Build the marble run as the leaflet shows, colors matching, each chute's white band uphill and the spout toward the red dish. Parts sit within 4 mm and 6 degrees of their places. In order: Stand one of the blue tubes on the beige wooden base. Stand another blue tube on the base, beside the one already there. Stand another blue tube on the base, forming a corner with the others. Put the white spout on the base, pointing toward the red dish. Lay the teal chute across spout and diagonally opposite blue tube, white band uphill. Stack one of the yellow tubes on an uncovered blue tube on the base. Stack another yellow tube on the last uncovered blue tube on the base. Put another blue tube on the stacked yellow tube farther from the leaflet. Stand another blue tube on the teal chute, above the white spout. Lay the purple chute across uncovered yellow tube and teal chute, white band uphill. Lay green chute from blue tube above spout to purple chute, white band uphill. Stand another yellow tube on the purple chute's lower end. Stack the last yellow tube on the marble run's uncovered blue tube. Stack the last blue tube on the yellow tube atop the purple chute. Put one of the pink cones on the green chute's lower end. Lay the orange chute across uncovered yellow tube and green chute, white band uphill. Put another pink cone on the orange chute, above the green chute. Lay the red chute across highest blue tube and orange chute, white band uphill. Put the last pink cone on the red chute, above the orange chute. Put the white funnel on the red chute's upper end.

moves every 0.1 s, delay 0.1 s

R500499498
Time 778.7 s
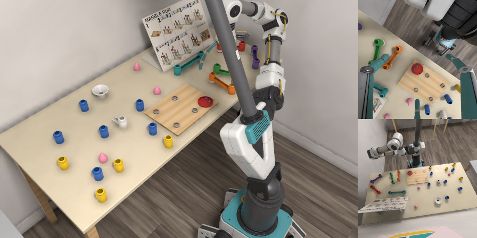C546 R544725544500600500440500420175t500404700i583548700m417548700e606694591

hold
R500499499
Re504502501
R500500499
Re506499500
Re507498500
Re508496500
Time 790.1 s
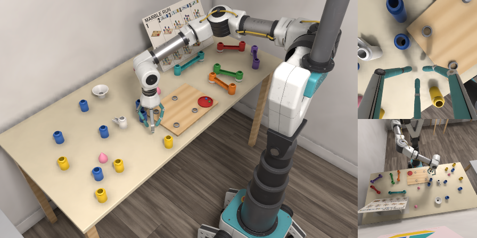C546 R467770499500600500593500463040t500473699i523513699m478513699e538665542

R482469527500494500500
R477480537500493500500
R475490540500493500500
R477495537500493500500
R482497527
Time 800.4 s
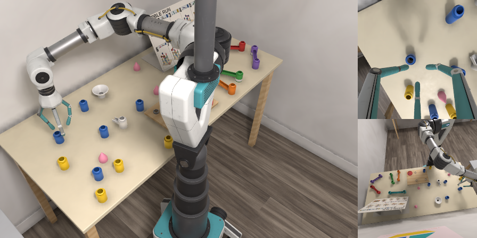C546 R373756482501600500600499493055t500466699i529517699m470517699e443657529

R480506507
R486504505
R492502502
R495500501
R498500500
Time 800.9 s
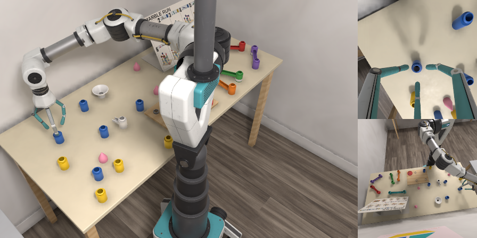C546 R365759485500600500600500492055t500466699i529517699m470517699e441661525

hold
hold
hold
R501507499
R501516499
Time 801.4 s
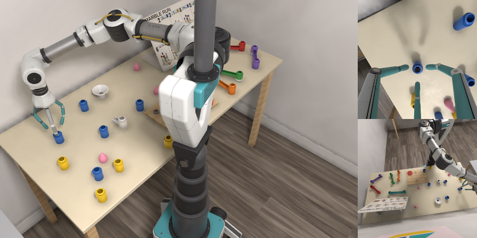C546 R364759485500600500600500492055t500466699i529517699m470517699e441661525

R501527499
R500531499
R500528499
R500521498t500503500i498499500m502499500
R501512499t500508500i493496500m507496500
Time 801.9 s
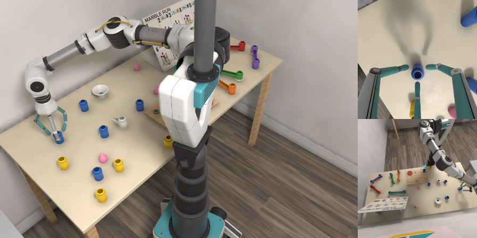C546 R364769485500600500600500492055t500466699i529517699m470517699e441667523

R501506499t500512500i490494500m510494500
R501502499t500510500i491495500m509494500
Rt500504499i494497499m505497499
Rt500509497i488493496m512493496
Rt500515495i480489493m519489493
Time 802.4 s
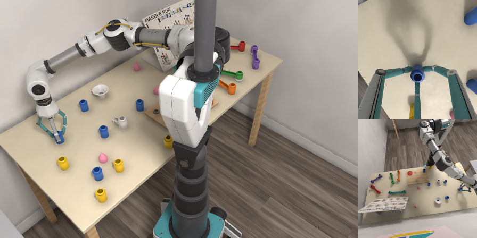C546 R364773485500600500600500492033t500478699i520511699m480512699e440669522

Rt500515495i480489493m520489493
Rt500514496
R501494499
R501485499m520488493
R506475501
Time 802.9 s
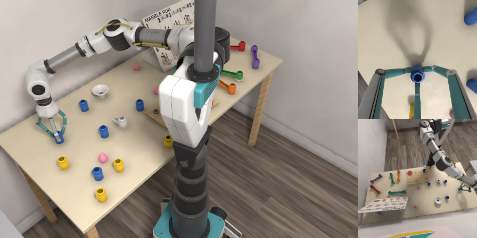C546 R364772485500600500600500492030t500480698i519510699m480512699e440669522

R517467504
R530467510
R542474514
R549482517
R552488517
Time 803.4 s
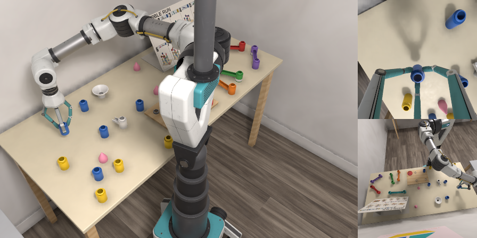C546 R374761489499600500600501492030t500480698i519510699m480512699e445660532

R549491516
R541493512
R529495508
Ri480491493
hold
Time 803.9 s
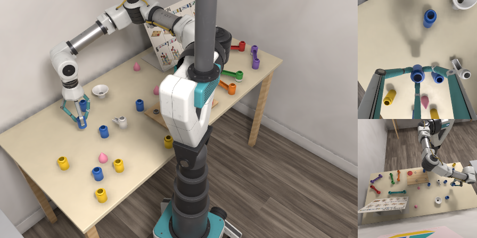C546 R391758495499600500600501492030t500480698i519510699m480512699e457655547

hold
hold
B500499499
R501498499 B500499490
Re500497500 B499500473
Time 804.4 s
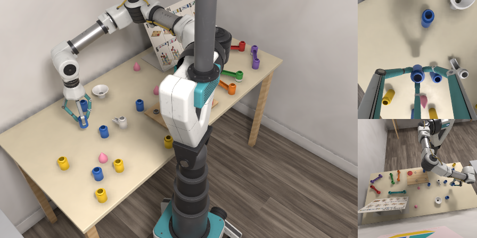C546 R392758495500600500600500492030t500480698i518511699m480512699e458655548

B499500456
B498500444
B498500440
B498500443
B499499453
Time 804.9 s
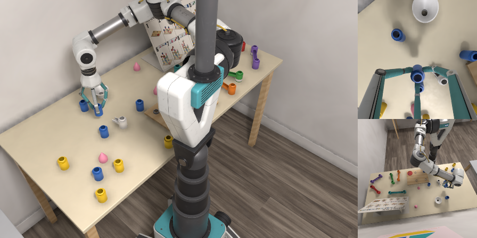C546 R405758514500600500597500476030t500480698i518511699m480512699e478654554

B499500468
hold
hold
hold
Rt500512497m521488492
